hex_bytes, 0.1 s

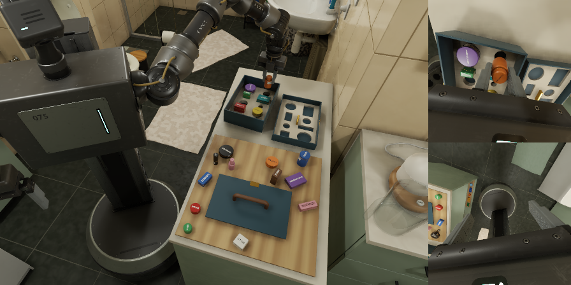R -424 537 262, 0 100 0, -96 0 -28, 110. L 250 762 1011, 0 100 0, 92 0 -40, 31. Camera 868, 0 77 64, 100 0 0

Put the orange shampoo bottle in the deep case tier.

8008008008008008000007FA80186C7FD7F580AFFF
